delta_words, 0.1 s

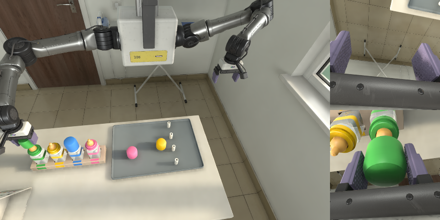R -572 741 435, 0 100 0, -99 1 -14, 55. L 323 571 710, 0 100 0, -99 0 -15, 94. Base. Camera 940, 4 76 65, 100 -5 0

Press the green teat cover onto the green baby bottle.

R right 1 down 22 near 5 tipaway 0 close 10 L right 0 B500500500
